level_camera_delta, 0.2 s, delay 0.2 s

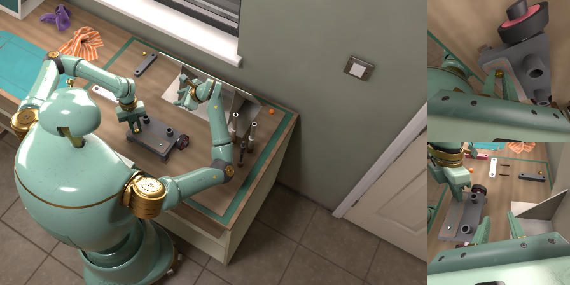R -135 1259 898, -63 70 34, 28 -21 94, 38. L -312 1364 813, 10 94 -32, 95 0 32, 17. Base. Camera 2248, 0 88 48, 100 0 0

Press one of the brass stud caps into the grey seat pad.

R500500501 L499497501500500500483 B500500500
